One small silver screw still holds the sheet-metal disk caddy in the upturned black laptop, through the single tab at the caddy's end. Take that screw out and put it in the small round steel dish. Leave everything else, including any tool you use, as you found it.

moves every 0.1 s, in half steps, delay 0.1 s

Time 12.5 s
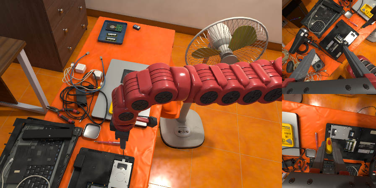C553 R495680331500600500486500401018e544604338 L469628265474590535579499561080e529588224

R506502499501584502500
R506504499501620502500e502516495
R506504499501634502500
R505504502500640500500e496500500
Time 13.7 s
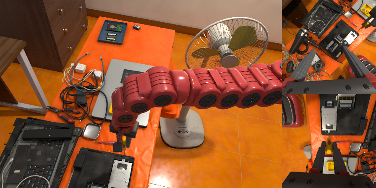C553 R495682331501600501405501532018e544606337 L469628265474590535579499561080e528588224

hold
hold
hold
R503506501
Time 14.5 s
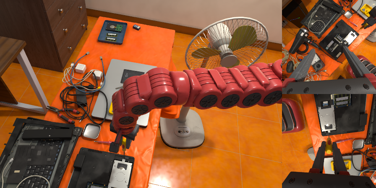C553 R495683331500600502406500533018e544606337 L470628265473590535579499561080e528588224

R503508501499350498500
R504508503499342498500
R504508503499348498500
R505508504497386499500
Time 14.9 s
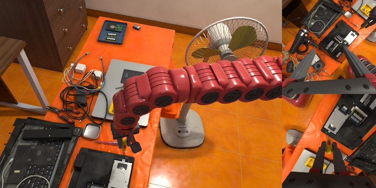C553 R495683331499600502409500459018e543602338 L470628265474590535579499561080e528588224

hold
R503508501499470498500
hold
hold
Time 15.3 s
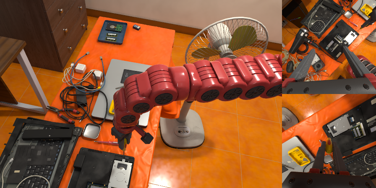C553 R495683331499600500432500427018e544601339 L470628265474590535579499561080e528588224

hold
R504508500500454500500
R506508499500408500500
R507508501500366500500
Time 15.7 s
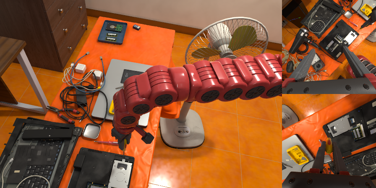C553 R495683331499600501439500421018e544601338 L470628265474590535579499561080e528588224

R504508503499348498500
R504508503499342498500
R502508504499340498500
R504508503500340500500
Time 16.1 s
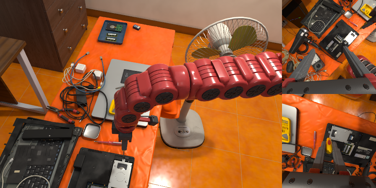C553 R495683331498600499511500401018e544601339 L470628265474590535579499561080e528588224

R504506503500338500500
R504506503500338500500
R502506499502338499500
R502506499502340499500
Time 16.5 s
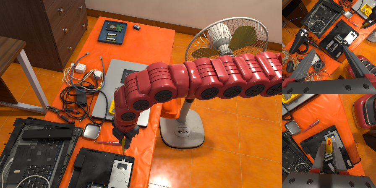C553 R495682332499600498581500442018e544601340 L470628265474590535579499561080e528588224

R500506500502340499500
R501506502500340500500
R500506500500338500500
R504506500501340502500
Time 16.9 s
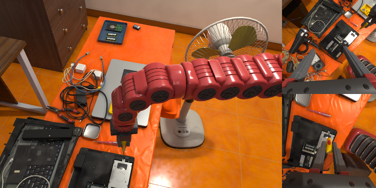C553 R495682331501600498598499521018e542601339 L470628265474590535579499561080e528588224

R504506498501340502500 L503498501
R504506498501340502500
R502504499500346500500
R502498499500384500500
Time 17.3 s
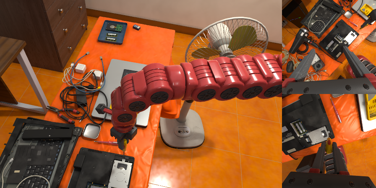C553 R495682331501600499550500587018e542601339 L470628265473590535579499561080e528588224

R502494499500438500500
R503492501500520500500
R504492503500588500500
R504492503500636500500
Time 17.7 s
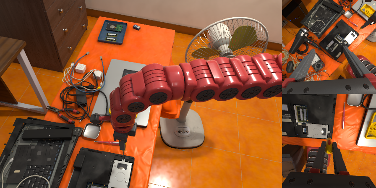C553 R494682331502600500523500597018e541600338 L469628265474590535579499561080e528588224

R504496503500658500500
R505498502500666500500
R505498502500670500500
R505498502500670500500
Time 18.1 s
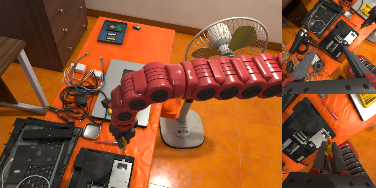C553 R495682331501600499586500551018e542600339 L469628265474590535579499562080e529588224

R505496502500670500500
R506496499500670500500e506518499 Le496500500
R506496499500670500500
R504498500500672500500
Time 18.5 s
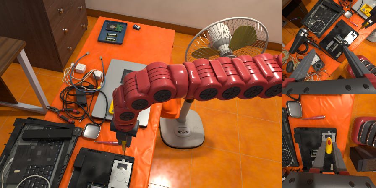C553 R495682331500600498594499465018e544601340 L470628265474590535579499561080e529588224

R504498500500672500500
R504500500499670498500e504544482
R505498497500670500500e500542479
R503500501499670498500e498536480
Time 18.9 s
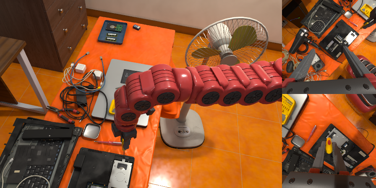C553 R495681331499600499531500405018e545606339 L469628265474590535579499561080e528588224

R503500496502672499500e493516483
R501500497501670497500e488502491
R500498496502670499500e488490495
R502498499500670500500e492488502
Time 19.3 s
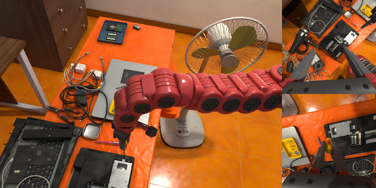C553 R495682331499600500445500416018e546610336 L470628265474590535579499561080e528588224

R502498499500670500500e490486503
R500496500500672500500e488486502
R500496500500672500500e485480506
R500496500500670500500e489490501
